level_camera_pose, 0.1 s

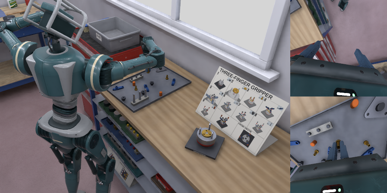R 11 931 1553, 0 100 0, 84 0 54, 11. L -552 736 1522, 0 100 0, -100 0 -7, 110. Base. Camera 1023, -1 60 80, 100 1 0
R503733638500600500584500554011 L362684631500600500400500493110 B500500500

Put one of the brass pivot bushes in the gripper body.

R504722636500600500584500554000
